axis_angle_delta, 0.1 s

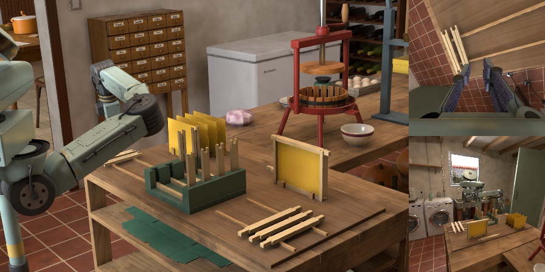R 311 595 961, 2 25 -97, 42 -88 -22, 27. Base. Camera 782 -1308 1583, -8 95 -31, 100 7 -5

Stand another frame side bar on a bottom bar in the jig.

position: -2.3 2.4 -1.2; rotation: 0.01 -0.82 0.57 13.1
base: 0.0 0.0 0.0
